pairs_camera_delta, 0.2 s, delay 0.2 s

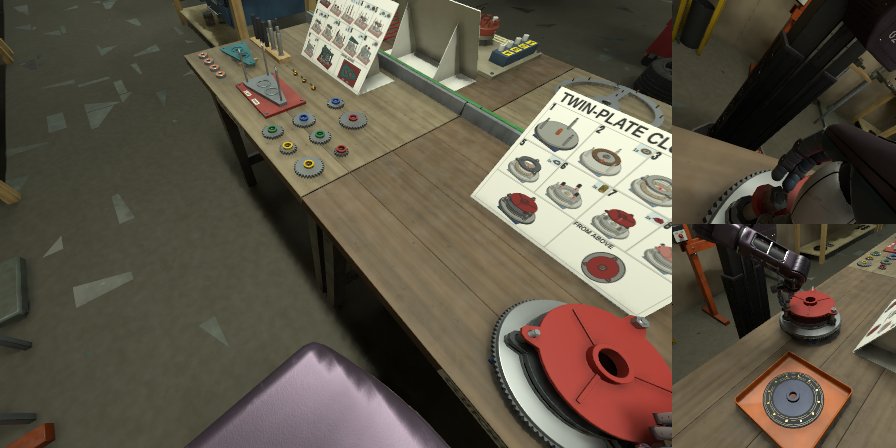R 425 295 349, -1 58 82, -99 11 -9, 28, tips 12 19 104, 20 59 105, 6 59 105, -8 34 55, -18 33 50. Base. Head 50 55. Camera 1429, 0 -57 -82

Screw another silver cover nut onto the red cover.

position x=+1 y=+1 z=-1 rotation rx=-0.2 ry=+0.2 rz=-0.1 grip=-9 thumb thumb_x=+0 thumb_y=+5 thumb_z=+0 index index_x=+0 index_y=-7 index_z=+0 middle middle_x=+0 middle_y=-4 middle_z=+0 ring ring_x=+0 ring_y=+0 ring_z=+0 little little_x=+0 little_y=+0 little_z=-1 | base forward=+0 left=+0 turn_left=+0.0
